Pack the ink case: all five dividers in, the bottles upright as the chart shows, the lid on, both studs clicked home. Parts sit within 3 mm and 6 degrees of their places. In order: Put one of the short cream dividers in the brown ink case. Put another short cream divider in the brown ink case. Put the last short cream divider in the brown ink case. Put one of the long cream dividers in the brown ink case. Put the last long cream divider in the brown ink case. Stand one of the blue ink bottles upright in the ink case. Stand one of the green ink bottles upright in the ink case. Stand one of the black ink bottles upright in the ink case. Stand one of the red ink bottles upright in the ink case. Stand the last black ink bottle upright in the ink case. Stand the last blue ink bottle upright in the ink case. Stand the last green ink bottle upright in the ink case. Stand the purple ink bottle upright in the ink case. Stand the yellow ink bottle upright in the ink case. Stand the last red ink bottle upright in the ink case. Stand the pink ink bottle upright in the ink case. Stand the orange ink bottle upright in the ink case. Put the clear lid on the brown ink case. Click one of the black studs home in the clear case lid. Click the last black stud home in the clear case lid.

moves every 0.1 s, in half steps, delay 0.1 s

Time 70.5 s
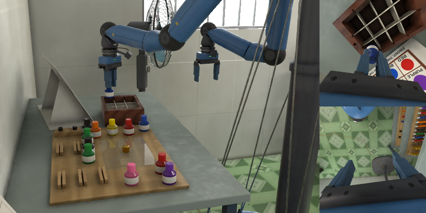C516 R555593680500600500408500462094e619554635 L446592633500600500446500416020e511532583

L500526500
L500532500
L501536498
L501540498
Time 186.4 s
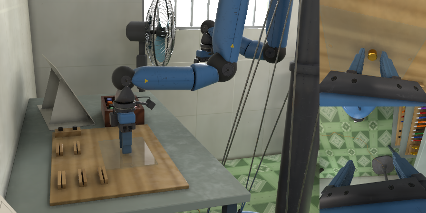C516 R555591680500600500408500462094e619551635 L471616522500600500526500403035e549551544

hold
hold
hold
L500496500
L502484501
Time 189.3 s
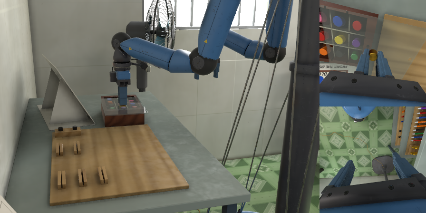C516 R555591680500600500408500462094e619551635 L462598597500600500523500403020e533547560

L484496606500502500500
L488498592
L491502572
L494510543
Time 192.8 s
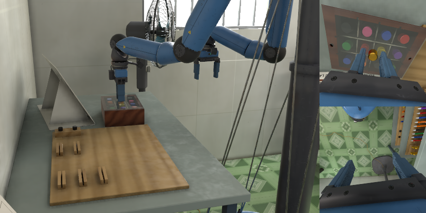C516 R555591680500600500408500462094e619551635 L458602619500600500522500402035e523541572

hold
hold
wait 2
L502480501
L501462498
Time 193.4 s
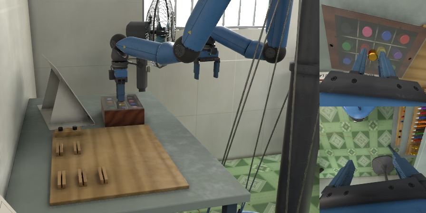C516 R555591680500600500408500462094e619551635 L458601619500600500522500402031e523541572

L495468479
L485486455
L477494429
L468496411500500500503
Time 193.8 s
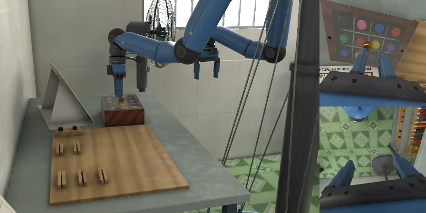C516 R555591680500600500408500462094e619551635 L455596610500600500522500402031e524542568

L458498407
L452500409
L448500414
L447502416500500500503
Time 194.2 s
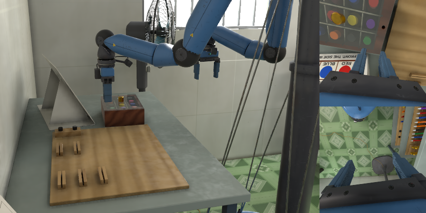C516 R555591680500600500408500462094e619551635 L445596590500600500522500402034e520542561

L443502421500500500495
L440502428
L443506435
L446512442499500502504
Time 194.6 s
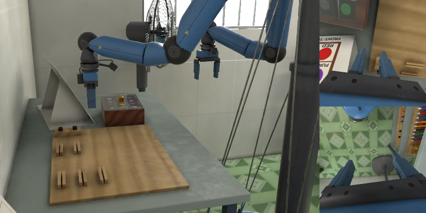C516 R555591680500600500408500462094e619551635 L432597574501600501522501402035e511538557

L451518451
L460524459
L472532470
L481540482
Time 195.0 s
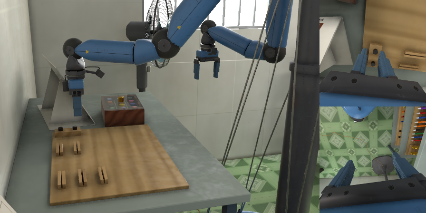C516 R555591680500600500408500462094e619551635 L423603565500600500522500402029e503533554

L491536489
L496526495
L498514499
L500504500
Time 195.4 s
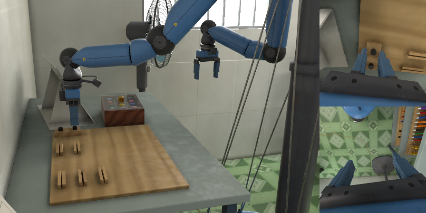C516 R555591680500600500408500462094e619551635 L422609563500600500522500402029e501531554

hold
hold
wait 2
L499500502
hold
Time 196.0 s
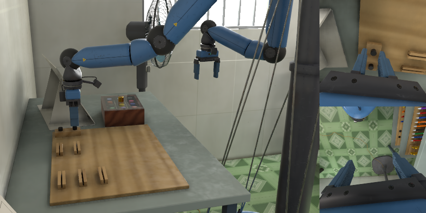C516 R555591680500600500408500462094e619551635 L422609563500600500522500402029e501531554

hold
hold
L500508497
L501516496
L500518497
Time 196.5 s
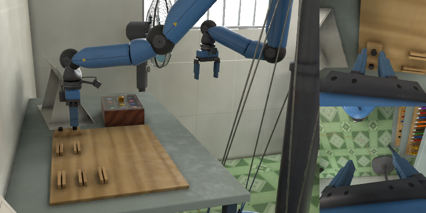C516 R555591680500600500408500462094e619551635 L422611563500600500522500402029e500530554

L501516498
L501510498
hold
hold
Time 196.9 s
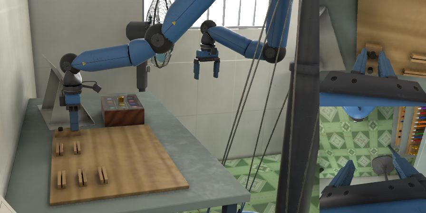C516 R555591680500600500408500462094e619551635 L422613563500600500522500402029e499530554

L500498500500500500471
hold
hold
hold
hold
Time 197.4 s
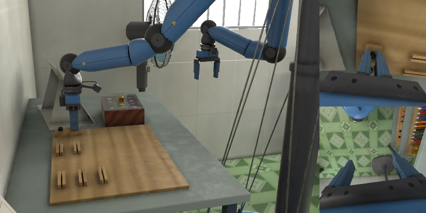C516 R555591680500600500408500462094e619551635 L422613563500600500522500402014e499530554

hold
L502496501
L500482500
L501468498
L501458498
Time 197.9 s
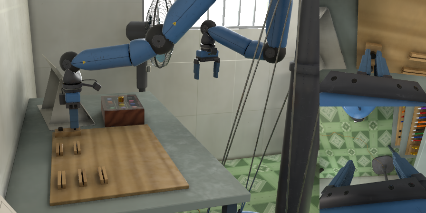C516 R555591680500600500408500462094e619551635 L422610563500600500522500402014e501531554

L500456500
L500472500
hold
hold
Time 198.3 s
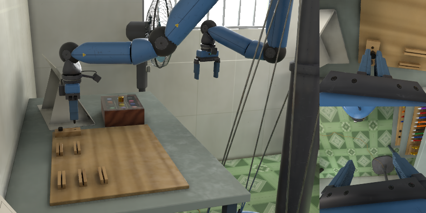C516 R555591680500600500408500462094e619551635 L422604563500600500522500402014e502532553

hold
L505482503
L510464510
L521460515
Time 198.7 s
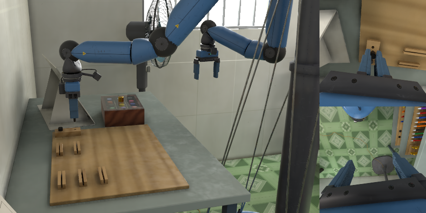C516 R555591680500600500408500462094e619551635 L423600564500600500522500402014e503533554

L531464522
L542470530
L551476539
L560484547
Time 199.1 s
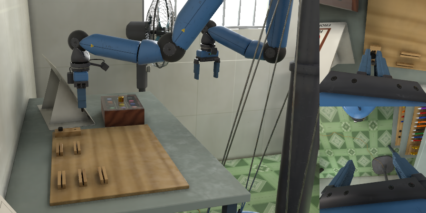C516 R555591680500600500408500462094e619551635 L431593570500600500522500402014e512538555

L568490553
L578494560
L585498563
L582504563
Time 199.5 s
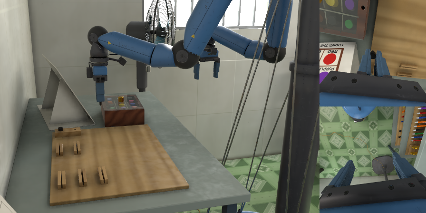C516 R555591680500600500408500462094e619551635 L448591583500600500522500402014e524544558

L575508560
L563516550
L549522538
L529524521
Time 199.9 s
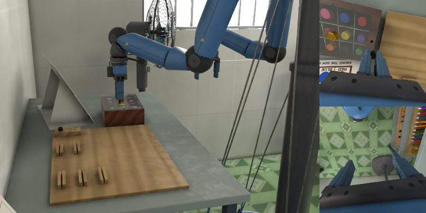C516 R555591680500600500408500462094e619551635 L462595594500600500522500402014e534547559

L513524506
L503516500
L500504500500502500500
hold
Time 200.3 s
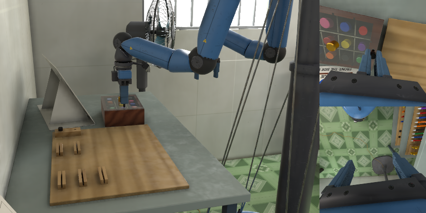C516 R555591680500600500408500462094e619551635 L464598595500600500521500402014e535548558

hold
L500502497
L500506497
L500512497
L501516498
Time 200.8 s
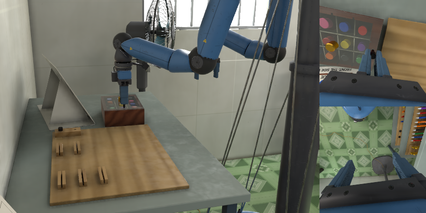C516 R555591680500600500408500462094e619551635 L464599595500600500521500402014e535548558

L500512500
hold
hold
hold
